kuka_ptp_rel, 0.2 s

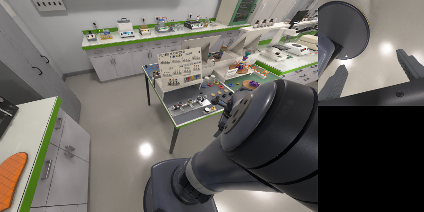R joints 45 3 112 0 65 -94, 257 -197 256, 0 0 -100, 76 -65 0, 86. Torso joints 528. Base. Head -6 49. Camera 17 143 751, 65 -7 -75, -11 -99 0

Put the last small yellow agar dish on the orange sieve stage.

PTP_REL {A1 0.06, A2 -0.01, A3 0.00, A4 0.02, A5 0.00, A6 -0.07}
SET_base({forward 2.7, left -36.6, turn_left 4.96})
